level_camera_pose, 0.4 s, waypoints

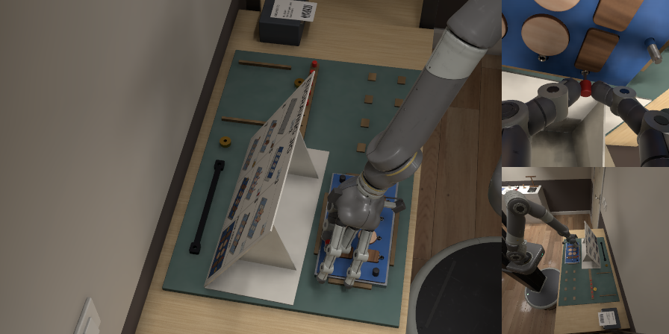R 109 1423 925, -41 91 -8, 8 -6 -100, 8, tips 0 -16 176, 30 98 175, 0 15 178, -30 95 176. Base. Camera 1487, -3 78 62, 100 4 0
R527856481459591492508494400008t500500500i500500500m500500500r500500500 B500500500

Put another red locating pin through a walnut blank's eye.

R527858481459591492508494400000t500505498i500497501m500492498
